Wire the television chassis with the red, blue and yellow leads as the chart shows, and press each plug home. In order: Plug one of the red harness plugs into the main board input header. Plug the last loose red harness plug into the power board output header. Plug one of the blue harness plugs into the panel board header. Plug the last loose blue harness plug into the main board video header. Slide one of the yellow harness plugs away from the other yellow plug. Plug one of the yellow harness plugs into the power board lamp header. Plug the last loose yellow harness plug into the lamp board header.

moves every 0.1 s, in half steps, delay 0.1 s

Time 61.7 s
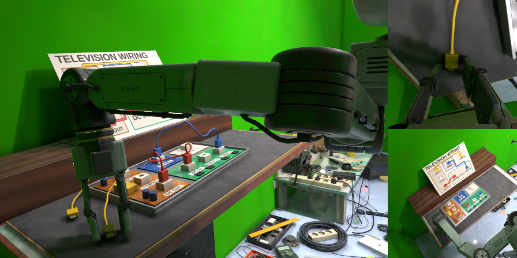C513 R459562367507598482590502544038e535507335

R500462502
R500466502
R500474502
R500486500
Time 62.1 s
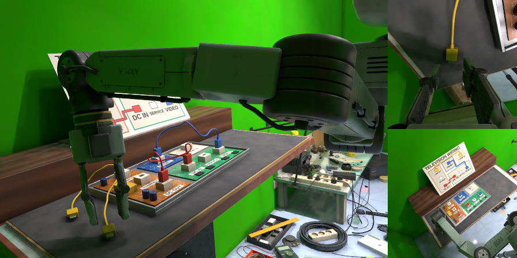C513 R459554367507598482590502544038e535504336

R500494500
R500500500
hold
hold
R493496505496500498500
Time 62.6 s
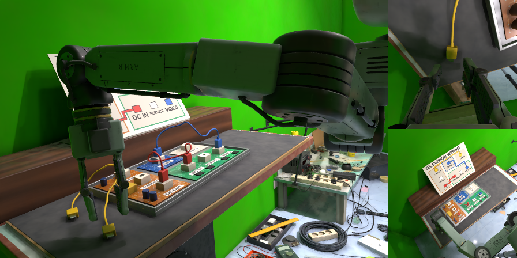C513 R459553367507598482590502544038e535503336

R484492514492502497500
R470488528489502495500
R457486539485502492500
R445488552481502492500
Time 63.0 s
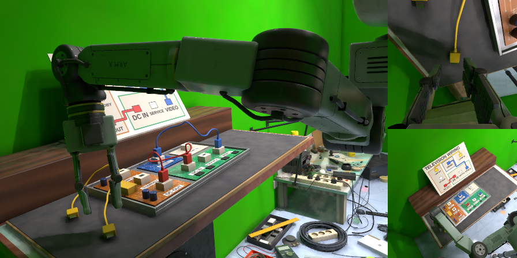C513 R455551371510597476590501543038e530501342

R438492561479502489500
R434500562477504489500
R434506558477504489500
R441510553479504491500
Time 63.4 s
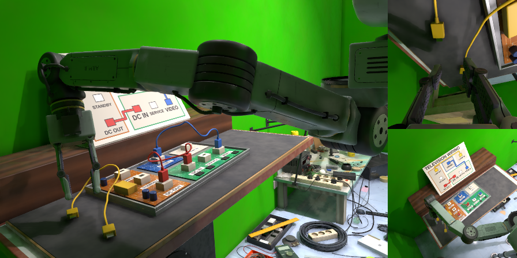C513 R441550384517591462591500541038e513502363

R448514544481502494500e454518611
R464514530487502494500e471510589
R477508519492502497500e485506559
hold
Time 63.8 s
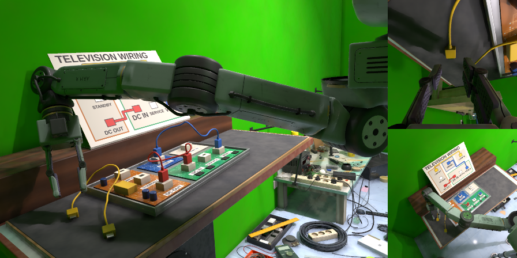C513 R432553392523584451591499541038e502506386

R496500501498502502500
hold
hold
R500510498
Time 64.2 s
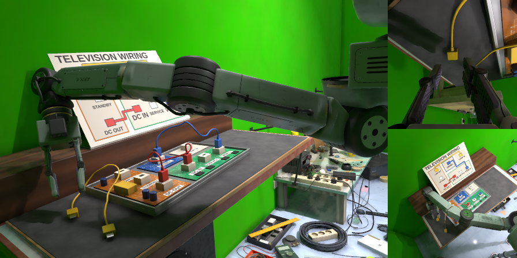C513 R431553393522584450592500540038e501506389

R501520494502500500500
R501530494502502500500
R501534494502504502500
R501528496502502502500
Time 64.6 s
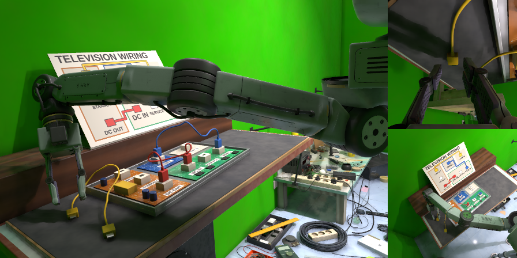C513 R431557392521584450592500539038e501507387

R501522496502500500500
R500514498
R500508498
hold
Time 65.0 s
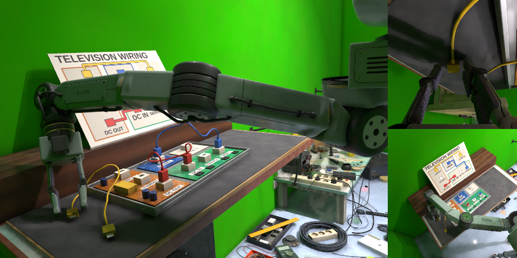C513 R431562391520585451592500538038e501509384

hold
R500500500500500500462
hold
hold
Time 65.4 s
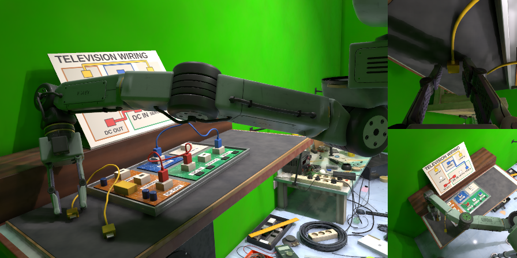C513 R431562391520585451592500538034e501509384

hold
hold
hold
hold
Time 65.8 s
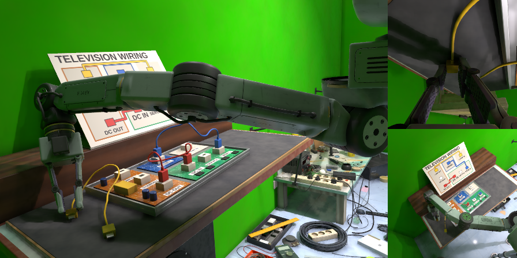C513 R431562391520585451592500538021e501509384

hold
R500494500
R502484502
R502476502
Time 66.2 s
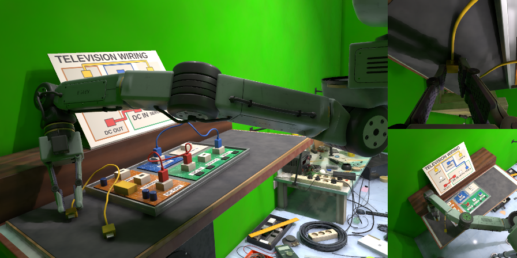C513 R431561391520585451592500538021e502509384

R500474500
R498480498
R500490500
hold
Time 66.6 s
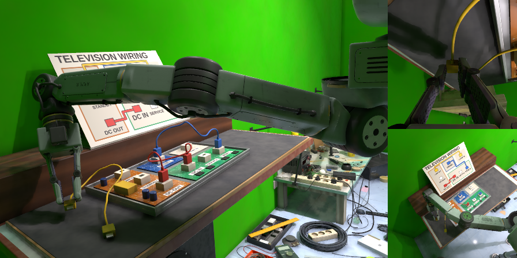C513 R431556391520585451592500538021e502507385

R500500500
hold
B495500500
B483499500
B468499500
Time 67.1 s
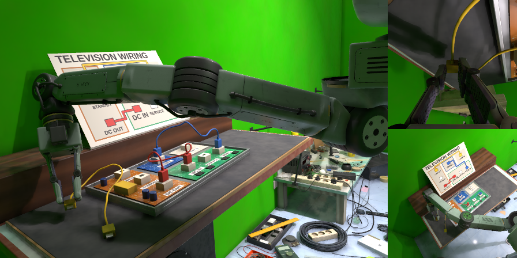C513 R432556391520585451592500538021e502507385

B458499499
B457499499
B468499500
B484499500
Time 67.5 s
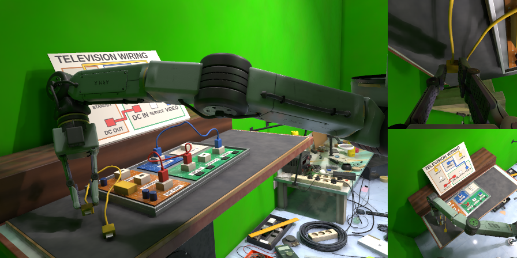C513 R445556382520585451592500538021e516506377

hold
hold
hold
hold
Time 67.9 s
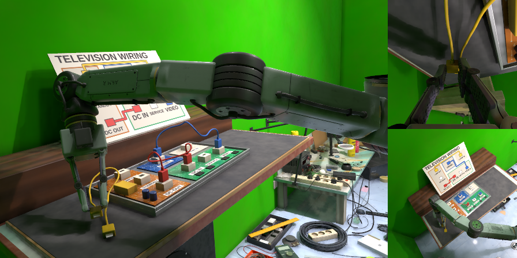C513 R448556381520585451592500538021e519507374

hold
hold
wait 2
B499500500
hold
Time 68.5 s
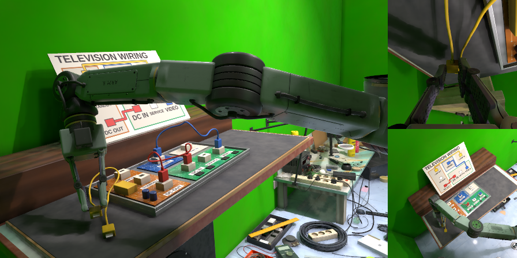C513 R448556380520585451592500538021e519507375

hold
hold
R500492500504494502500
R502480502509488505500
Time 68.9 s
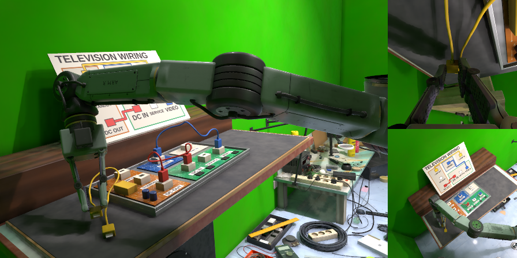C513 R448556380520585451592500538021e519507374

R508460503517482508500
R513444508525476513500
R520426515534474520500
R525412523541474525500
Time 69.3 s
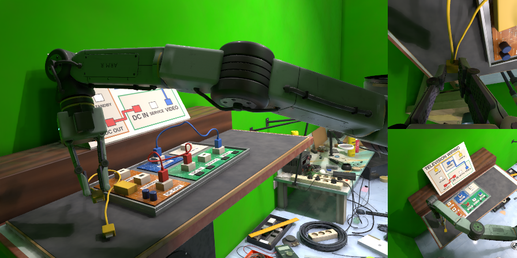C513 R450547382519593467585501552021e522503371

R530412536545476530500
R532422548544480534500e564468409
R530436566544484536500e550502410
R524446582544486536500e539528418
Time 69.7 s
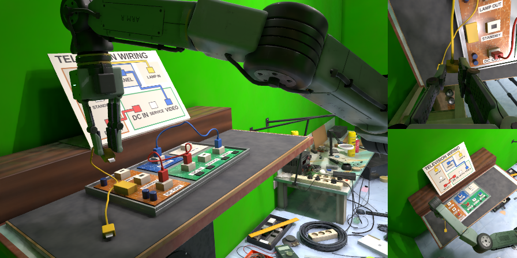C513 R457529390498600499576502565021e534493353

R515468591544486538500e521552428
R507492592541486540500e518560436
R495518588541488541500e518566440
R487538585541490543500e517572444
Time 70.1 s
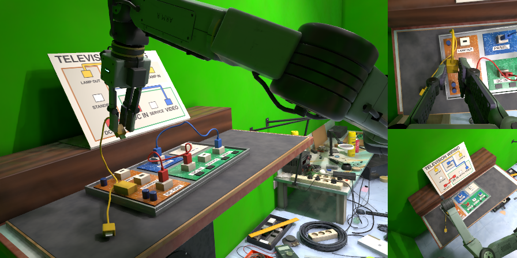C513 R459524409469591526568502574021e540501338

R483564572539490543500e519584444
R483580556537492543500e523594446
R485586542533494540500
R488576531528496534500
